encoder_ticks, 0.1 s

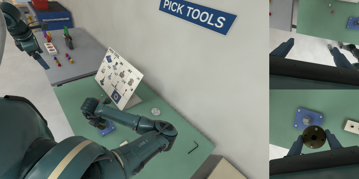R joints 68 32 -90 126 -129 94 96, 358 -77 116, 28 -2 -96, -4 -100 1, 62. L joints 117 63 -88 122 98 -97 -155, 404 254 379, 30 2 -95, -54 -82 -19, 110. Torso joints 496. Base. Camera 29 -320 747, 71 20 -68, 37 -92 11
2816,2407,1019,3484,580,3114,3137,62,3377,2763,1043,3433,3167,939,281,110,496,0,0,2048

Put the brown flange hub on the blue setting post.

2817,2361,1025,3467,586,3137,3161,52,3377,2763,1043,3433,3167,939,282,110,496,0,0,2048
